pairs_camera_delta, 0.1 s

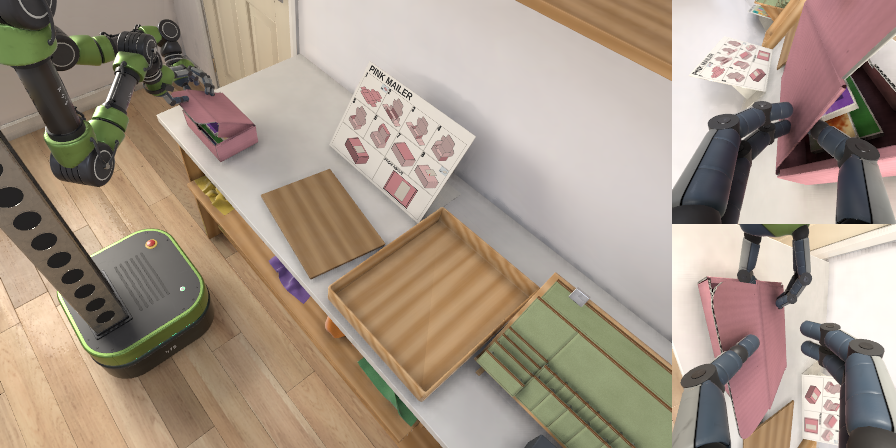R -446 -412 1403, 43 -9 90, 51 -80 -32, 42, tips 0 -35 147, 12 25 146, -12 25 147. L -415 -430 1512, 79 60 -10, -54 76 36, 4, tips 0 22 144, 12 0 139, -12 2 145. Base. Camera 1089, 4 -60 -80

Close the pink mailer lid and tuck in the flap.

R: position x=-11 y=+13 z=+3 grip=+2 thumb thumb_x=+0 thumb_y=-1 thumb_z=-1 index index_x=+0 index_y=+0 index_z=+0 middle middle_x=+0 middle_y=+0 middle_z=+0 | L: position x=+0 y=+0 z=+1 rotation rx=-0.5 ry=-0.4 rz=+0.0 grip=-4 thumb thumb_x=+0 thumb_y=-24 thumb_z=-10 index index_x=+0 index_y=+0 index_z=+0 middle middle_x=+0 middle_y=+25 middle_z=-17 | base forward=+0 left=+0 turn_left=+0.0
